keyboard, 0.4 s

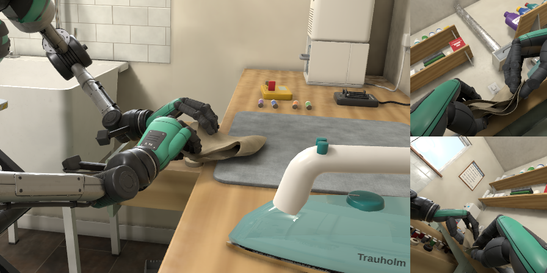R -39 281 795, 39 51 77, 23 -86 46, 0, tips 13 35 125, 17 50 125, 4 50 126, -13 48 122, -27 48 110. L 11 278 873, 84 39 -38, -36 92 16, 18, tips 15 -28 124, 21 -61 126, 4 -61 126, -13 -62 122, -28 -56 109. Camera 471, 1 31 95, 100 -3 0

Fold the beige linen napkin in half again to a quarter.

L> a2 f4 w1 x18 thumb 0 -7 0 index 0 8 0 middle 0 8 0 ring 0 7 0 little 0 6 0
